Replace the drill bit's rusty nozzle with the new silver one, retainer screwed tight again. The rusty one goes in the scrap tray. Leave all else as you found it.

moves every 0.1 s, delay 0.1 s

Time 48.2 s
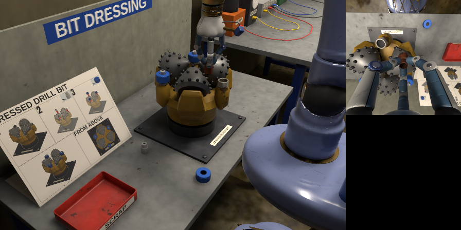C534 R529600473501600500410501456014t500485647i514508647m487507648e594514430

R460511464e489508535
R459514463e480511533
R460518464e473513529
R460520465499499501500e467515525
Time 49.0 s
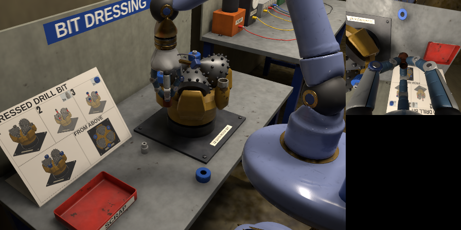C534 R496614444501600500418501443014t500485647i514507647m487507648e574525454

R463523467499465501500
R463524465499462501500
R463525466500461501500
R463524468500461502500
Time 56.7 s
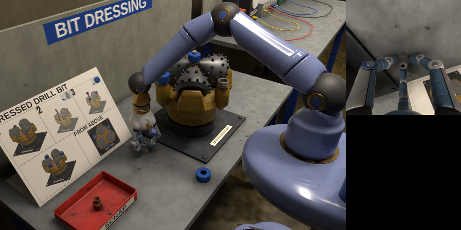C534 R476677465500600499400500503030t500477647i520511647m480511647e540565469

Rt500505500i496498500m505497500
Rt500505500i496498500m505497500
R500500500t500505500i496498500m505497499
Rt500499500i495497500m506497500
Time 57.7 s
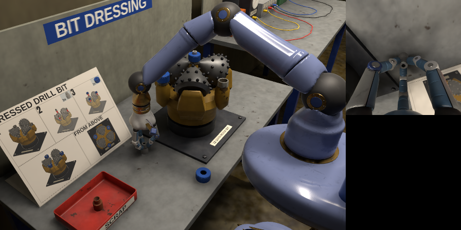C534 R476677465499600499400499504014t500485647i514508647m488507647e540565469

R501489499
R501478499
R501472500
R501474501
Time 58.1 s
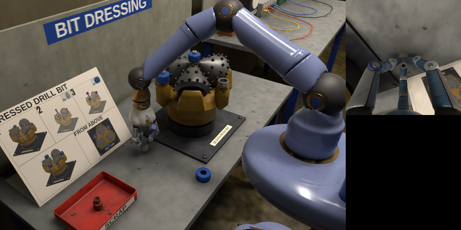C534 R477671464499600499400499504014t500485646i514508647m488507647e542562469

R500483501
R500493500
hold
hold
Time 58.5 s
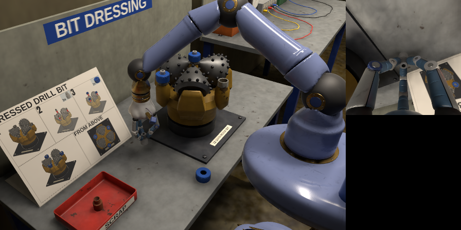C534 R477666464499600499400499503014t500485646i514508647m488507647e544558468

R500483500500499500500
R501466500500498500500
R506452500500496500500e518476498
R511448499500494500500e523473498
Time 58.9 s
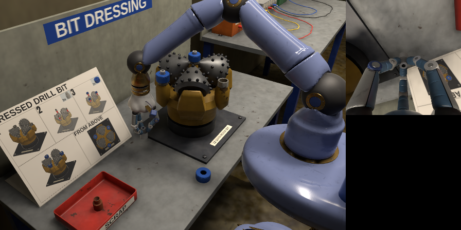C534 R477657464499600499400499501014t500485646i514508647m488507647e546554468

R518447499500493499500e527469496
R524449497500493499500e530468494
R529452498500492499500
R532455499500492499500
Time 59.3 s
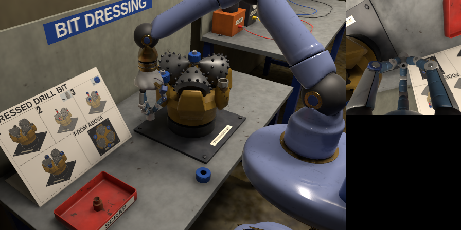C534 R485635464499600500400499492014t500485646i514508647m488507647e557542466

R535456499499492499500
R537455500499491499500
R539457501500491499500
R539461503500491499500
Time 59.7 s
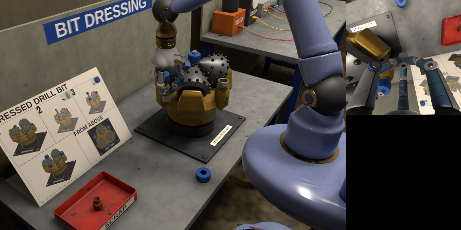C534 R500617464499600500402499479014t500485646i514508647m488507647e574529460

R541465507499491499500e539479474
R544468511499491499500e538481470
R546476517500492499500
R548484522500493499500
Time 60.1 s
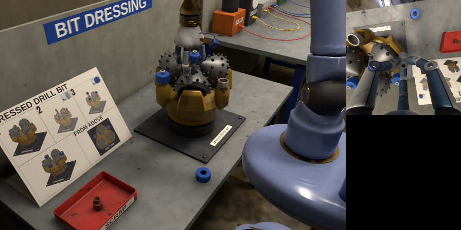C534 R517603467499600500406499467014t500485646i514508647m488507647e591519448

R547493527499493499500
R547499532499493499500
R544505535500494499500
R541509535500496499500e508500502
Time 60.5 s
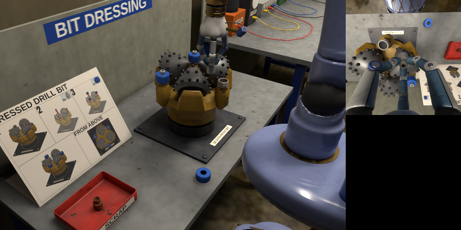C534 R536601479499600499409499458014t500485646i514508647m488507647e597514432

R531514527500498499500e514503516
R521517518e514504519
R509519508
R503519503
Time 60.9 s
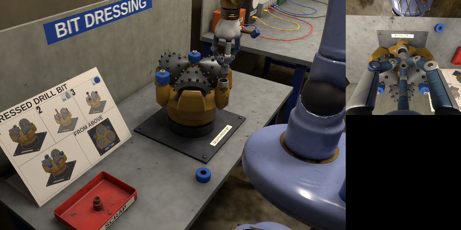C534 R547607489500600499410499455014t500485646i514508647m488507647e601515436

R499512501
R499504500i488494493
hold
hold
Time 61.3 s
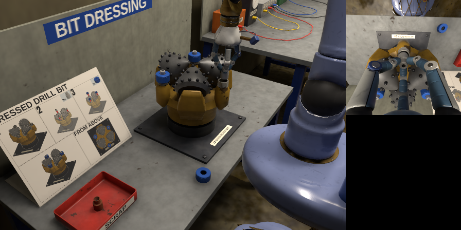C534 R547612489500600499410500456014t500485646i514508646m488507647e603516441

hold
R499501500
R499504500
R499508501
R500510500
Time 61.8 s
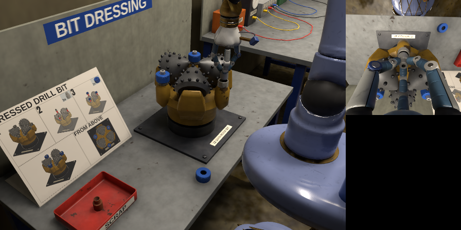C534 R547613489500600499410499456014t500485646i514508646m488507647e603516442

R500511499
R501511499
R500507500
R500502500
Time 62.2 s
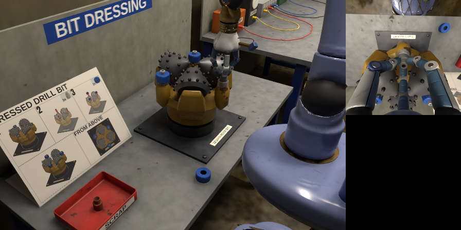C534 R547617489500600499410499456014t500485646i514509646m488507647e603517445

hold
hold
R500501500500499500500t500504498i494497497m505496497
R500501500500498500500t500501500i499500500m501500500
R500500500t500499500i501501500m499501500
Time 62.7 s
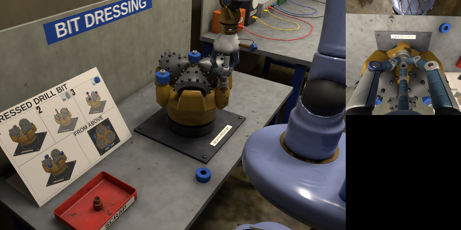C534 R547618489500600499411499455015t500485646i515508646m488507647e603517445

R500498500500499500500t500498500i502501500m498501500
R499487500t500498500i502501500m498501500
R499475500500498500500t500497500i503501500m498501500
R498471495500493500500t500492500i507504500m491505500
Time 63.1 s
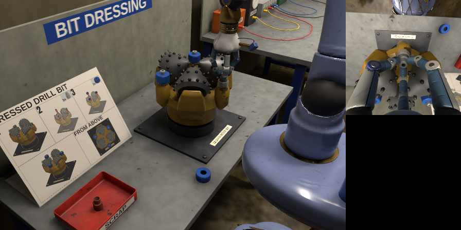C534 R547616490500600499411499454019t500482647i516509646m486508647e603517444

R496474489500487500500t500487500i511507500m487507500
R494483479500482499500t500484500i515509500m484509500e472493455
R491491472499479499500t500484500i515509500m485509500e452497438
R489495469499478499500i509505500
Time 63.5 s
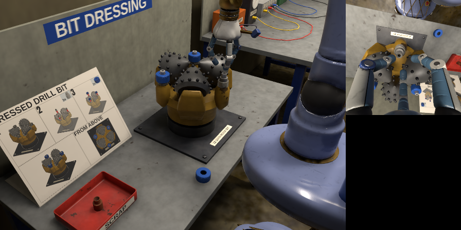C534 R545605485500600500420500440044t500470647i526515647m475514647e597514430

R485495463500472501500
R485502456500463501500e494504462
R483513452500457500500e503503473
R483523454499455500500e509500490
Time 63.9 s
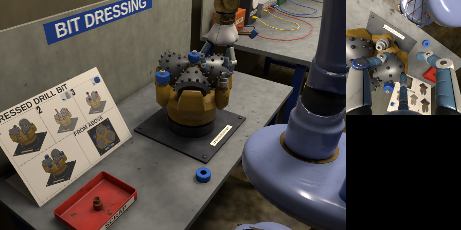C534 R539605470500600500451500413065t500459647i535520647m465520647e586515408

R487531460499454500500e511498506
R490536467499454500500e510495521
R492540471499453500500e511494544
R493542474499454500500e513497578
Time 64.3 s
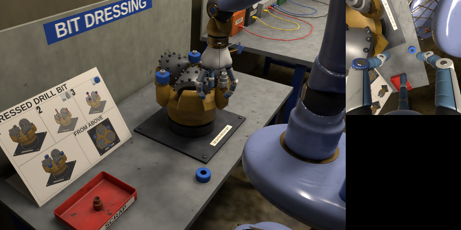C534 R533617453501600500516500401066t500459647i535520647m465521647e589515409

R493545475500453501500
R491547477500454501500
R491550476500454501500
R492551477499455501500
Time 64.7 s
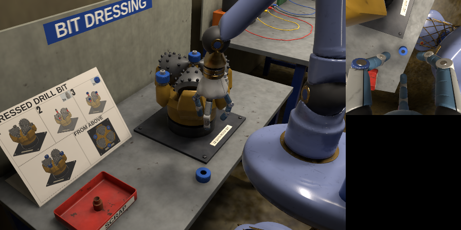C534 R530635442501600501574499433066t500459647i535520647m465521647e589517442

R494552481500458501500
R496553485500460501500
R498548489500467501500
R500538495500477501500
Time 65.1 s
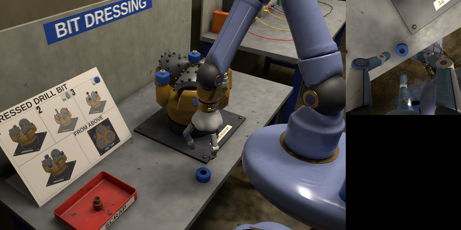C534 R527658434501600500599499489066t500459647i535520647m465521647e569529458

R501523499501487501500
R500509500
hold
R500500501
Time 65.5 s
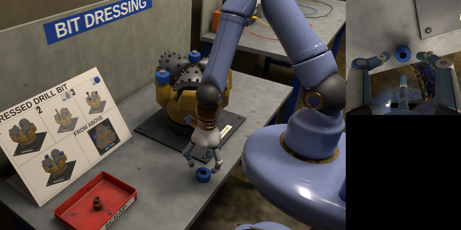C534 R527669432501600501599499513066t500459647i535520647m465521647e559536460

R500500501
hold
hold
R500501500
R500510500
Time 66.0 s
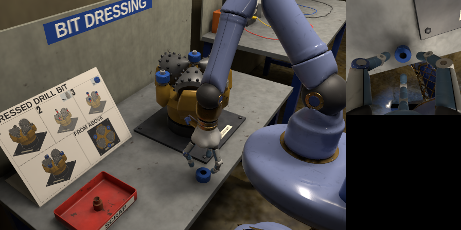C534 R527669432500600501599499512066t500459647i535520647m465521647e559536459

R501519500
R500523500
R500522500
R500518500
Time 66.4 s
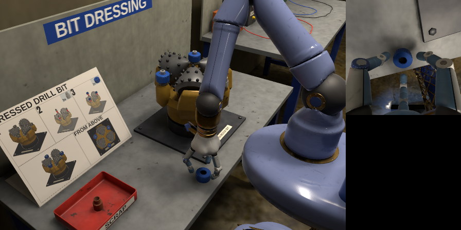C534 R527676432501600501599499512066t500459647i535520647m465521647e553540459

R500514500
R500508500
hold
hold
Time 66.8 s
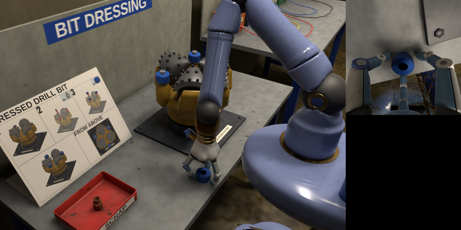C534 R528682432501600501599499512066t500459647i535520647m465521647e547545459

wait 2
R499500500500499500500t500506500i496497500m505497500
R498500500
R499500500500499500500t500506500i496497500
Rt500506500i495498500m505497500
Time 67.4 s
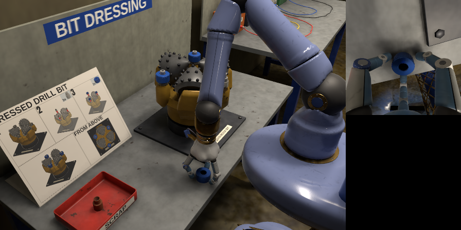C534 R527682432500600501599499513058t500463647i533519647m468519647e547545459

Rt500506500i495498500m505497500
Rt500506500i495498500m505497500
Rt500506500i496497500m505497500
Rt500501500i496497500m501499500
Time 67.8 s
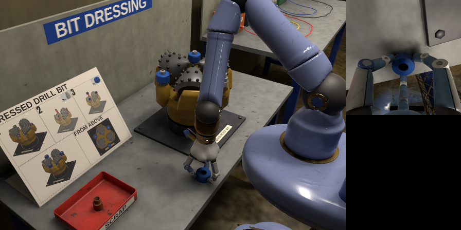C534 R527682432500600501599499513047t500470647i528516647m473516647e547545459

Rt500502499i499499500m502499499
Rt500508497i492496497m509494496
Rt500515495i486492494m516490493
Rt500518493i480489491m521487491
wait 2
R500488500
R501477500
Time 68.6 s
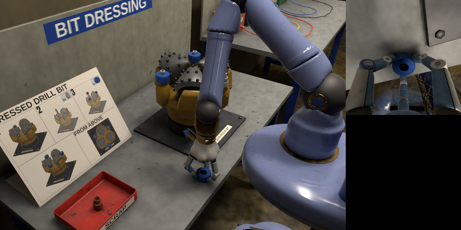C534 R527682432500600501599499513042t500472647i525515646m475515647e547545459

R501472500
R501475499
R501484500
hold
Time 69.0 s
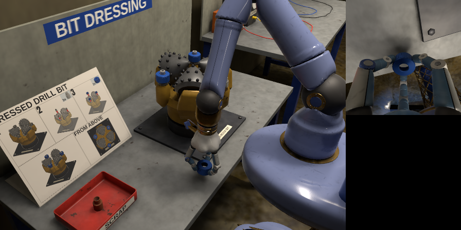C534 R527672432500600501599500513042t500472647i525515646m475515647e555537458

R500499500
hold
R500497500
R500483501
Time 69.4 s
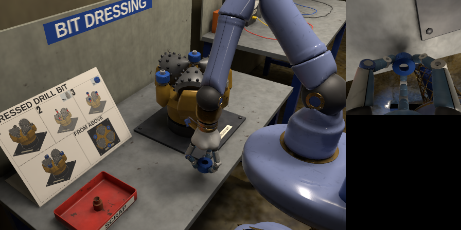C534 R528670432500600501599499513042t500472647i525515646m475515647e557536458

R500466503499502500500
R503454510500508500500
R505449517500513500500
R507448521500517500500e557475488
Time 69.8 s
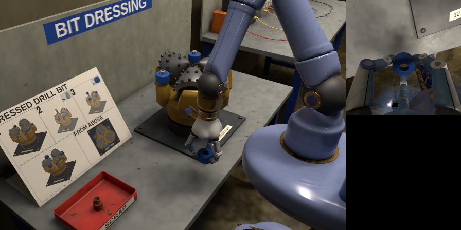C534 R528658434500600501600500509042t500472647i525515646m475515647e569529457

R508448524499520500500e555481488
R509449526499522499500e553488494
R509450527499522499500e550497504
R509450529500523499500e547502507
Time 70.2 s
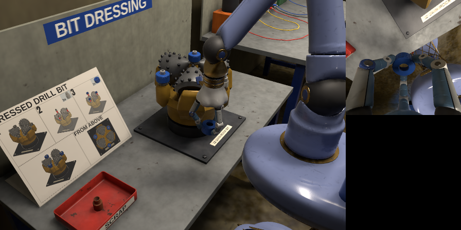C534 R531636443500600501598500482042t500472647i525515646m475515647e592520453

R509450532500524499500
R510453535500524499500
R512457539500523499500
R514464544500522499500t500516494i482488491e521502495
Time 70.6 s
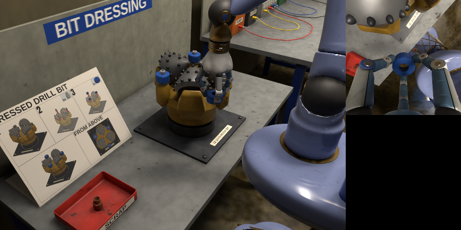C534 R535616456500600500587500451042t500472647i525515646m475515647e610521454

R516472547500521499500e514501495
R517482551500519499500e509501499
R518492552500517499500e504502503
R515502545501512499500e501503507
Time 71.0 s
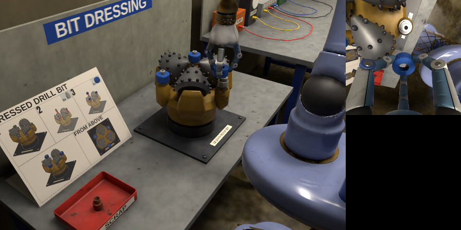C534 R541604475500600499569499427041t500472647i525515646m475515647e617522453

R511510534e500505510
R507520519e499505511
R504528509501501500500e498504510
R502527502
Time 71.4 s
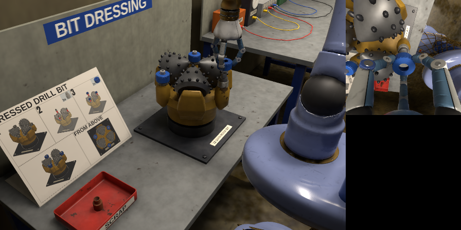C534 R546608489501600499561499421041t500472647i525515646m475515647e618524457

R501520500
R500510500
R500503500
hold
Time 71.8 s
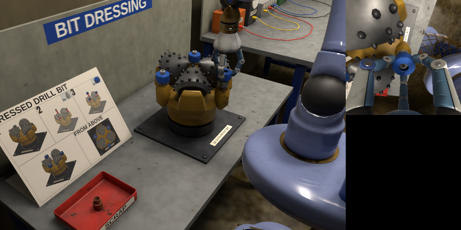C534 R547617490501600500560499420041t500472647i525515646m475515647e616525460

hold
hold
R499500500t500523490i473483485m528482484
R499501499t500527487i469481481m532480480
R499503499
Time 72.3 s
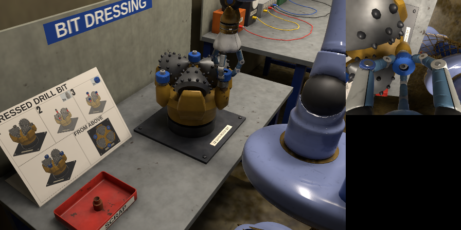C534 R547617490501600500560500420041t500472647i525515646m475515647e616525460

R500506499m532480480
R500507500i469481480
R500507500
hold
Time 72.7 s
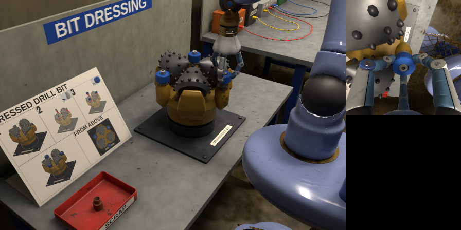C534 R546620490501600500560500420041t500472646i525514646m475515646e616526461

hold
hold
R500502500500516500500
R500502500500534500500
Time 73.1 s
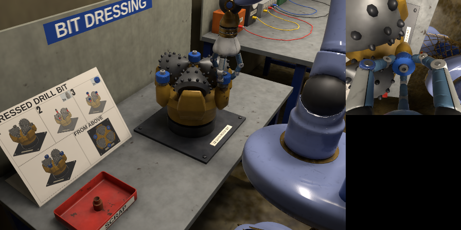C534 R546620490501600500560500420041t500473646i525514646m475515646e616526461

R500502500500548500500
R500502500500554500500
R500502500500558500500
R500502499500558500500
